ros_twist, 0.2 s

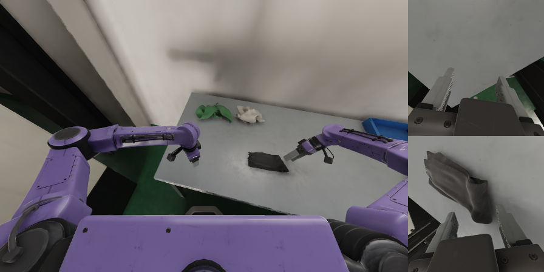R 411 -457 870, -17 53 -83, 22 -80 -56, 65. L 389 60 926, 0 0 -100, -87 -49 0, 70. Base. Head 0 57. Camera 121 -1 1541, 54 0 -84, 0 -100 0

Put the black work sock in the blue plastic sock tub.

right_twist: {linear: {x: -0.013, y: 0.000, z: 0.058}, angular: {x: -0.54, y: -0.03, z: -0.38}}
right_gripper: {position: 0.069}
left_twist: {linear: {x: 0.000, y: 0.000, z: 0.000}, angular: {x: 0.00, y: 0.00, z: 0.00}}
left_gripper: {position: 0.070}
cmd_vel: {linear: {x: 0.000, y: 0.000}, angular: {z: 0.00}}
head: {pan: 0.00, tilt: 0.00}
